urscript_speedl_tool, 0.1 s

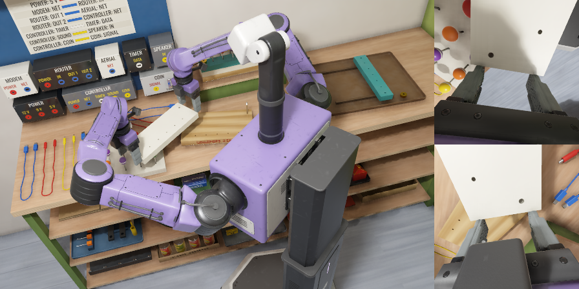R -200 1021 1171, 1 100 2, -77 0 64, 67. L -394 1022 933, -1 100 -1, 77 0 -63, 67. Base. Camera 1159, -7 73 68, 100 9 0

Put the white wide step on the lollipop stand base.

speedl(in_tool([0.000, 0.000, 0.000, 0.00, 0.00, 0.00]), a=5) # right
rq_move(76) # right
speedl(in_tool([0.000, 0.000, 0.000, 0.00, 0.00, 0.00]), a=5) # left
rq_move(76) # left
set_base([-0.001, 0.000, -0.57])
